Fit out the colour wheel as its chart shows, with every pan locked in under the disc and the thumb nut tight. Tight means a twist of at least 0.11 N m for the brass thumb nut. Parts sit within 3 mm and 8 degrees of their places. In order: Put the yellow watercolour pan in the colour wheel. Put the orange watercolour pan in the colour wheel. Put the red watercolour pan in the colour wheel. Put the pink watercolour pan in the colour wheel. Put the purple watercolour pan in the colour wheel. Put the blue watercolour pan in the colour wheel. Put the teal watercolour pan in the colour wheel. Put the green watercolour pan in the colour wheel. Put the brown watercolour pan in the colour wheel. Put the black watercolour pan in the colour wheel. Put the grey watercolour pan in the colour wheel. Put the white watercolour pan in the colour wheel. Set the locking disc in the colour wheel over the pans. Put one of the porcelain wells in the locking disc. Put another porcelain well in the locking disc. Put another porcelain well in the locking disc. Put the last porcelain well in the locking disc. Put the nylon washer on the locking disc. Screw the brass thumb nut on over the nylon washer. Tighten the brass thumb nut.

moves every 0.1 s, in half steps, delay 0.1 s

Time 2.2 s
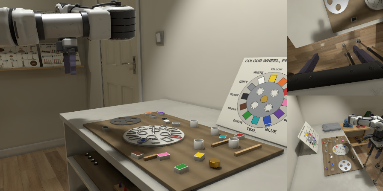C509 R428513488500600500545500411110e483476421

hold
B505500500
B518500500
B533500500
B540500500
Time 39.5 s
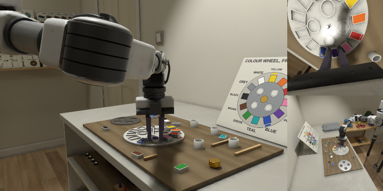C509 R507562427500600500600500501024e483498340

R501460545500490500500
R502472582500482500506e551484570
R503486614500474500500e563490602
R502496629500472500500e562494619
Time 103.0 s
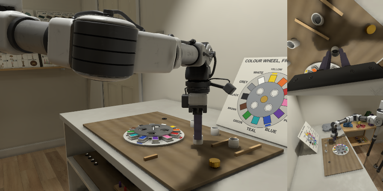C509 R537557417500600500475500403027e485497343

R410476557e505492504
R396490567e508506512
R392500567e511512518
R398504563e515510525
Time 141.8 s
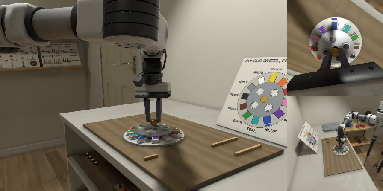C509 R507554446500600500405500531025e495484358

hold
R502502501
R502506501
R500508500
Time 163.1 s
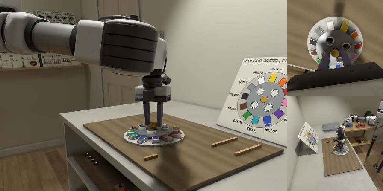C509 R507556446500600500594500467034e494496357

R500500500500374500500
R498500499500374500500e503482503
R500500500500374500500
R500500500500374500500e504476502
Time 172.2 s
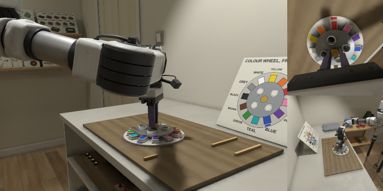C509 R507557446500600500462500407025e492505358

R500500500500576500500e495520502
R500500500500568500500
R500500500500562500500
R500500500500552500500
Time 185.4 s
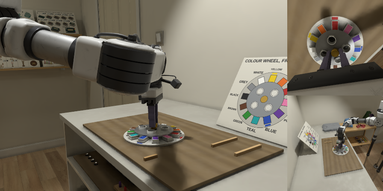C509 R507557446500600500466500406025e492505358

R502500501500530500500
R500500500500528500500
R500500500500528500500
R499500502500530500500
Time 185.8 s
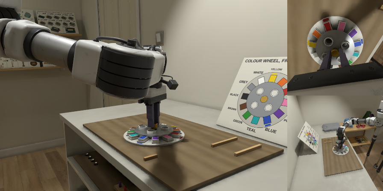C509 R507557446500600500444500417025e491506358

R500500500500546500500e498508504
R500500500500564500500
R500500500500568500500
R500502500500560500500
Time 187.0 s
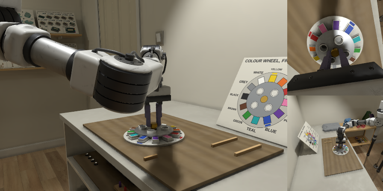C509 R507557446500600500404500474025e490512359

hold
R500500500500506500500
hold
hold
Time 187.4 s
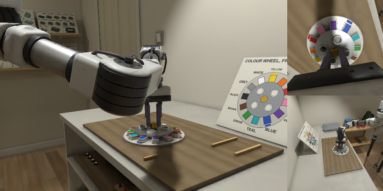C509 R507557446500600500402500482025e489513359

R500500500500500500514
R500500500500500500509
hold
hold
R500500500500488500500
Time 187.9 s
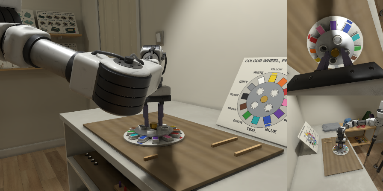C509 R507557446500600500402500482034e489513359

R500500500500468500500
R500500500500440500500e507478494
R500500500500416500500
R500500500500400500500
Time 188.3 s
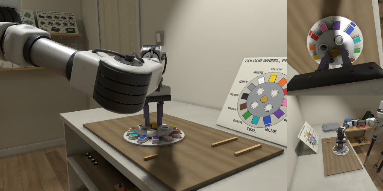C509 R507557446500600500407500462034e490511359

R500500500500396500500e508470497
R500500500500394500500
R500500500500394500500
R500500500500404500500e505476498
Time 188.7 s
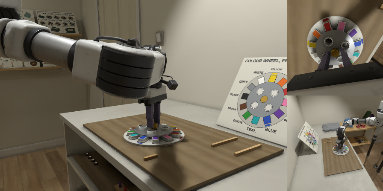C509 R507557446500600500454500411034e492505358

R500500500500422500500
R500500500500448500466
R500500500500474500500
hold
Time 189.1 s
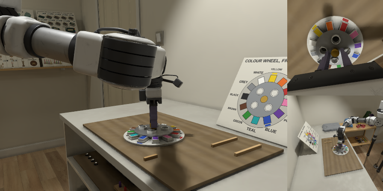C509 R507557446500600500507500400034e492502357

R500500500
hold
hold
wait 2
R500500500500532500500
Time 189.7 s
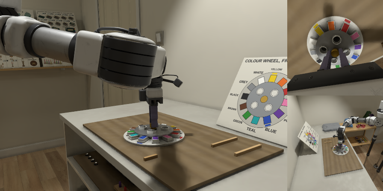C509 R507557446500600500511500401025e493501357

R500500500500562500500e498508499
R500500500500578500500
R500500500500576500500
R500500500500558500500
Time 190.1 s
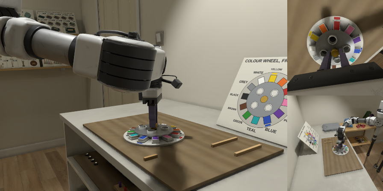C509 R507557446500600500472500404025e492503358

R500500500500540500500
R500500500500530500500
R500500500500528500500
R500500500500528500500e499502497
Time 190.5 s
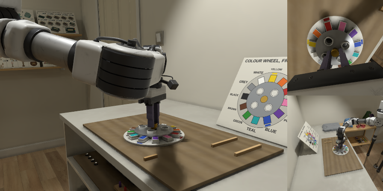C509 R507557446500600499446499416025e492506358

R500500500500530500500
R500500500500546500500
R500500500500564500500
R500500500501568498500e495518502
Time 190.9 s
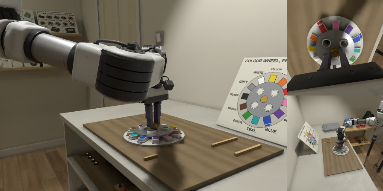C509 R507557446500600500426499432025e491507358

R502500501501560498500
R500500500500542500500
R500500500500528500500
R500502500500518500500
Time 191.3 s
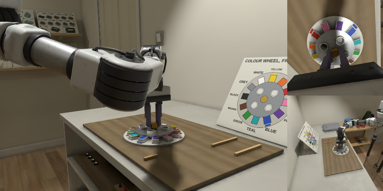C509 R507557446500600500407500463025e490511359

R500500500500514500500
R500500500500514500500
R500500500500516500500
R500500500500518500500e500500500
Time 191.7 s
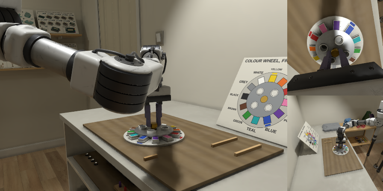C509 R507557446500600500404500472025e490512359

R500500500500520500500
R500500500500514500500
hold
hold
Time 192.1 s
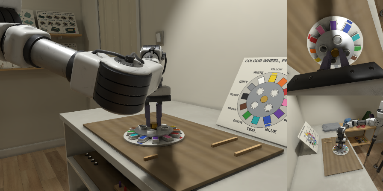C509 R507557446500600500402500482025e490512359

R500500500500500500515
R500500500500500500509
hold
hold
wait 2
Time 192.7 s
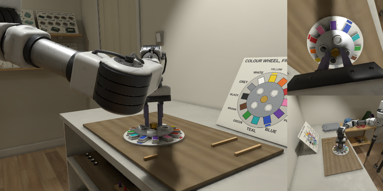C509 R507557446500600500402500483034e490512359

R500500500500498500500
R500500500500478500500
R500500500500454500500
R500500500500426500500e507476494
R500500500500406500500
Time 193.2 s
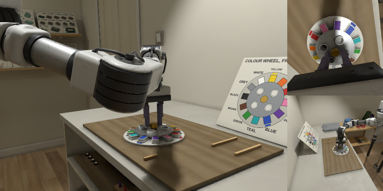C509 R507557446500600500407500463034e490511359

R500500500500396500500e508468493
R500500500500394500500
R500500500500394500500
R500500500500396500500e506472496
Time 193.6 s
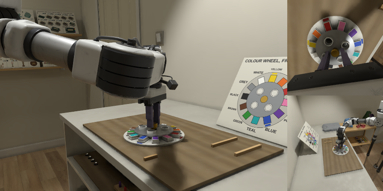C509 R507557446500600500454500411034e492506358

R500500500500412500500
R500500500500434500466
R500500500500462500500
hold
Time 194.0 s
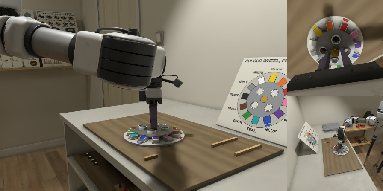C509 R507557446500600500508500400034e492501357

hold
hold
hold
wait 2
R500500500500530500500
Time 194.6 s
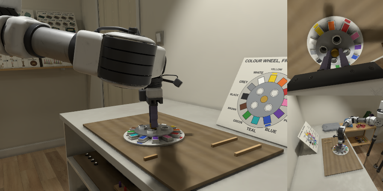C509 R507557446501600500511500401025e493501357

R500500500500560500500e497512501
R500500500500578500500
R502500501500576500500
R500500500500560500500e497512501
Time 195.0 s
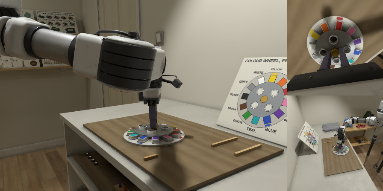C509 R507557446500600500479500402025e492503358

R500500500502542501500
R499500502502530501500
R500500500500526500500
R500500500500526500500
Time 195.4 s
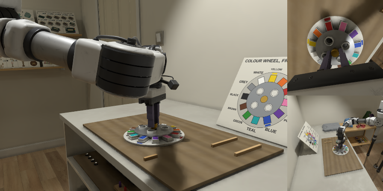C509 R507557446500600500449500414025e491506358

R500500500500530500500
R500500500500546500500e497510501
R500500500500562500500
R500500500500554500500
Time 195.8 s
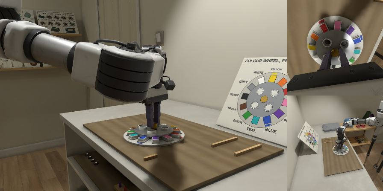C509 R507557446500600500431500428025e491507358

R500500500500536500500
R500500500500522500500
R500500500500520500500e500500500
R500500500500520500500
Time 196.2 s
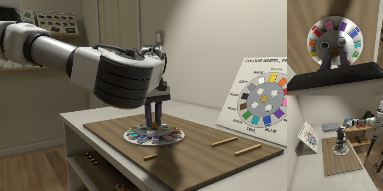C509 R507557446500600500413500450025e490510358

R500500500500522500500
R500500500500528500500
R500500500500534500500
R500500500500528500500
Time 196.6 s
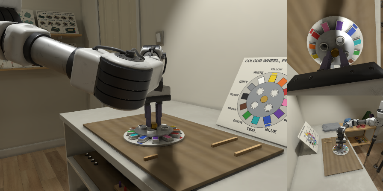C509 R507557446500600500407500464025e490511359

R500500500500518500500
R500500500500510500500
R500500500500508500500
R500500500500508500500
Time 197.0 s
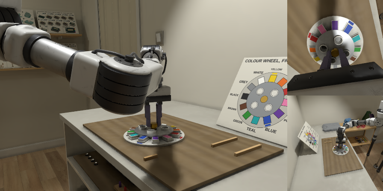C509 R507557446500600500403500477025e490512359

R500500500500508500500
R500500500500506500500
hold
hold
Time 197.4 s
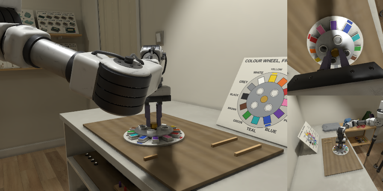C509 R507557446500600500402500482025e490513359

R500500500500500500515
R500500500500500500509
hold
hold
R500500500500498500500
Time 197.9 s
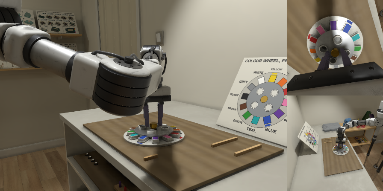C509 R507557446500600500402500482040e489513359

R500500500500478500500e505486498
R500500500500454500500
R500500500500426500500
R500500500500408500500e506474496
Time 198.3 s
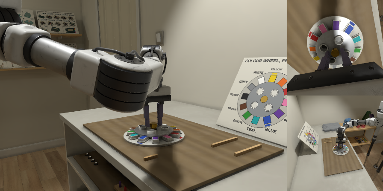C509 R507557446500600500405500468034e490511359

R500500500500398500500
R500500500500394500500e508468497
R500500500500394500500
R500500500500398500500
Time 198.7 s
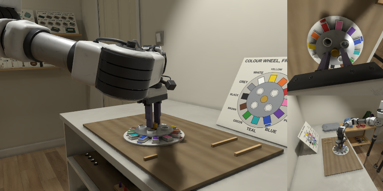C509 R507557446500600500446500416034e492506358

R500500500500414500500e505478498
R500500500500434500466
R500500500500462500500
R500500500500484500500
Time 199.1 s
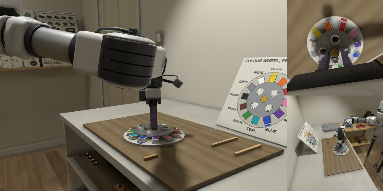C509 R507557446500600500503500400034e493501357

hold
hold
hold
hold
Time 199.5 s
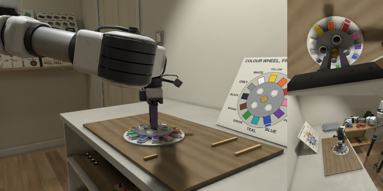C509 R507557446500600500511500401025e493501357

hold
R500500500500530500500
R500500500500560500500
R500500500500578500500e496518500
R500500500500576500500
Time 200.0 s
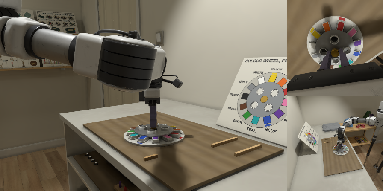C509 R507557446500600500485500401025e492503358

R500500500500560500500
R499500502500542500500
R500500500500530500500e500502500
R500500500500526500500
